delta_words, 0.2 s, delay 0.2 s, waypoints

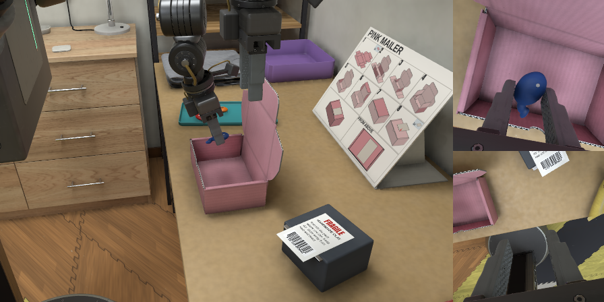R 37 244 587, 0 100 0, 22 0 -98, 38. L -21 471 840, 28 96 7, 26 -1 -96, 30. Base. Camera 585, 0 52 85, 100 0 0

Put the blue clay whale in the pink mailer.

R down 1 L right 32 down 29 near 78 tipaway 0 close 2 B500500500
